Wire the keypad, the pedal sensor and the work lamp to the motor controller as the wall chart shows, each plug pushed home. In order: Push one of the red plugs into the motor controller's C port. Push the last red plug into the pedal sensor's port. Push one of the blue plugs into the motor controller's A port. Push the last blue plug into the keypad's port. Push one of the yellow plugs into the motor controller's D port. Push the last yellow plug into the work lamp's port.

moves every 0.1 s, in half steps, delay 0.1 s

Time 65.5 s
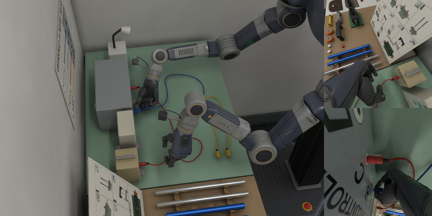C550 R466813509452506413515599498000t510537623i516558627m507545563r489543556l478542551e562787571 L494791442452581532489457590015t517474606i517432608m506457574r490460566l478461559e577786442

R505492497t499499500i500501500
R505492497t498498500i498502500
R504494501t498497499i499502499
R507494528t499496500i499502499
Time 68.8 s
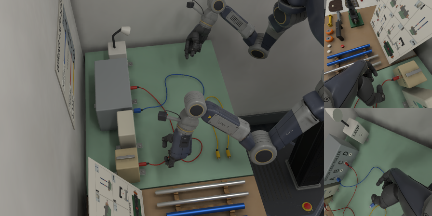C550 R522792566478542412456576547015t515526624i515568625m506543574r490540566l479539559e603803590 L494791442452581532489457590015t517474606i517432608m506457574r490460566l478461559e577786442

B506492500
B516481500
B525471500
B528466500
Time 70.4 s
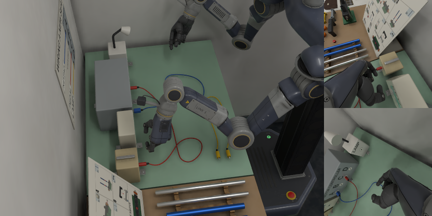C550 R505792581478542412456577547015t515526624i515568625m506543574r490540566l479539559e586803605 L477791457452581532489457590015t517474606i517432608m506457574r490460566l478461559e560786458

L498502536490500499500t500502500i500498500
L495504573481500497500
L492506600476500497500
L493508614474500499500
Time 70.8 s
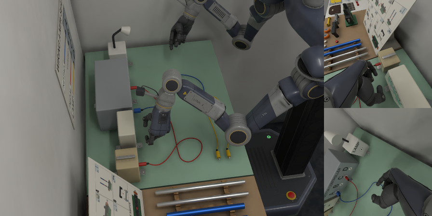C550 R505792581478542412456577547015t515526624i515568625m506543574r490540566l479539559e586803605 L476792470453585523488469594018t517476606i517430608m506457574r490460566l478461559e558784464

L493514619474500496500
L492520618474500496500
L491530612474500499500e476464572
L492538600476500497500
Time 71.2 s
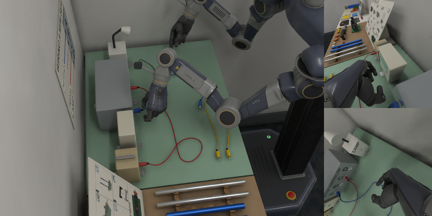C550 R505792581478542412456577547015t515526624i515568625m506543574r490540566l479539559e586803605 L474797496455589504487489599018t517476606i517430608m506457574r490460566l478461559e552778480

L495540573480500498500
L499536547487500499500
L503522521
L503506505499500499500
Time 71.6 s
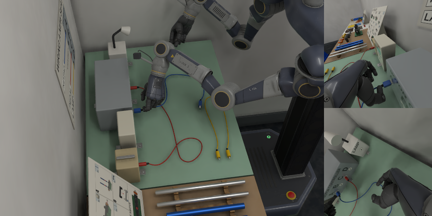C550 R505792581478542412456577547015t515526624i515568625m506543574r490540566l479539559e586803605 L473805507456590494487500599018t517476606i517430608m506457574r490460566l478461559e551773491

hold
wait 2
L503500497
L493508496501502501500
L476522494
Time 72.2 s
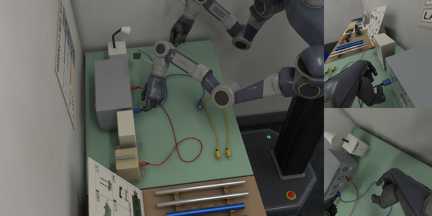C550 R505792581478542412456577547015t515526624i515568625m506543574r490540566l479539559e586803605 L473805507457590494487501599018t517476606i517430608m506457574r490460566l478461559e551773491

L471532493501500501500
L479534497
L489532498
L497528497
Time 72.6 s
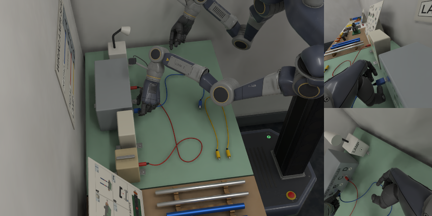C550 R505792581478542412456577547015t515526624i515568625m506543574r490540566l479539559e586803605 L467812507456590495487500599018t517476606i517430608m506457574r490460566l478461559e550770494

L503520497
L503510497
hold
L501502499r500499500
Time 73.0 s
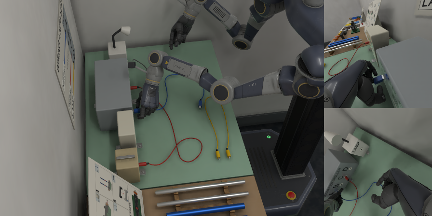C550 R505792581478542412456577547015t515526624i515568625m506543574r490540566l479539559e586803605 L467816507456590495487500599018t517476606i517430608m506457574r490460566l478461559e551770495

Lt500496500i500504500
Lt500495500i500505500
Li500505500
Li500505500
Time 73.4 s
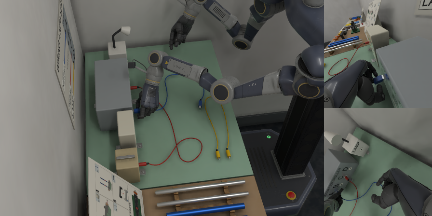C550 R505792581478542412456577547015t515526624i515568625m506543574r490540566l479539559e586803605 L467816507456590495487500599013t517473606i517433608m506457573r490459566l478461559e551770495

Li501505500
Lt501499500i501505500
Lt501498500i501505500
Lt500496500i500503500
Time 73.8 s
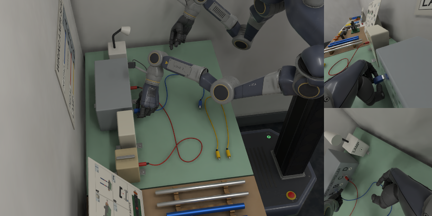C550 R505792581478542412456577547015t515526624i515568625m506543574r490540566l479539559e586803605 L467816507456590495487500599008t518470606i518439608m506457573r490459566l478461559e551770495

Lt500496500i500500499
Lt500496500
Lt500501500i500502499
Lt500494497i501509496m500500499r500500499l501499499
Lt501487493i503516492m500500497r500500497l501499498
Lt502482490i504519489m500500497l501499497
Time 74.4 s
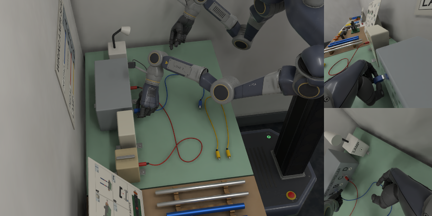C550 R505792581478542412456577547015t515526624i515568625m506543574r490540566l479539559e586803605 L467816507456590495487500599004t518467606i518439608m506457573r490459565l478461559e551770495

Lm500500497r500500497
Lm500500497r500500497l500500498
Lt502482490i504519488m500500497l500500498
Lm500500497r500500497l500500498
Lm500500497l500499498
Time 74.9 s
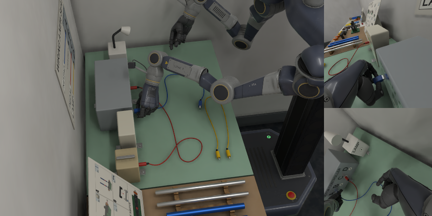C550 R505792581478542412456577547015t515526624i515568625m506543574r490540566l479539559e586803605 L467816507456590495487500599003t518466606i518440608m506457567r490459560l479460555e551770495

L499500499
L494500500m500500497r500499497l500499498
L490500499
L489500498
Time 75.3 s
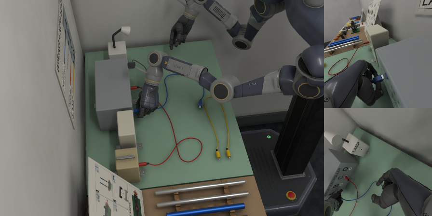C550 R506792581478542412456577547015t515526624i515568625m506543574r490540566l479539559e586803605 L466816507456590495487500599002t517465605i518440608m506457564r490459557l478459552e550768496

L486498498m500499499r499499499l500499499
L484498500
L484498500
hold
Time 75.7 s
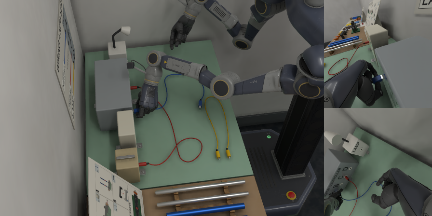C550 R506792581478542412456576547015t515526624i515568625m506543574r490540566l479539559e586803605 L466817507456590494486500599002t516465605i518440607m506456563r490458557l478458551e550767497

hold
L493498499
L500498500t503487493i503515492r500499499
L501498501t501496498i501506498
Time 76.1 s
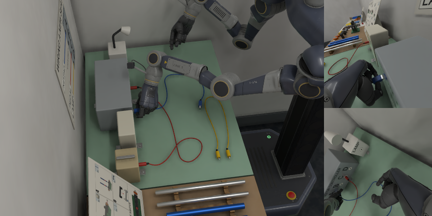C550 R506792581478542412456577547015t515526624i515568625m506543574r490540566l479539559e586803605 L466816507456590495487499599002t516465605i518440607m506456563r490458557l478458551e550767497

L503498500t499501500i500499500r500501500
Lt499502500i500498500r500501500
L503494500t499504502i500497500
L510472501t499505501i499497500
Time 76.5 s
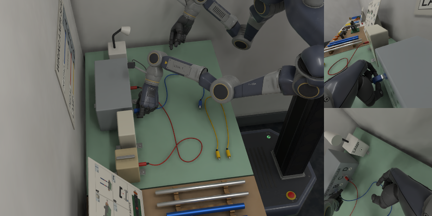C550 R505792581478542412456577547015t515526624i515568625m506543574r490540566l479539559e586803605 L466816507456590495487499599006t516467605i518437608m506456563r490458556l478458551e550769495

L518448500t500507501i499494499m500501505r500501502l501502503
L534434501t501505501i499494500m500500506r500501506l500501503
L548432503t501503500i499497500m500500506l501502505
L548444503t501501500m500500506l500501503
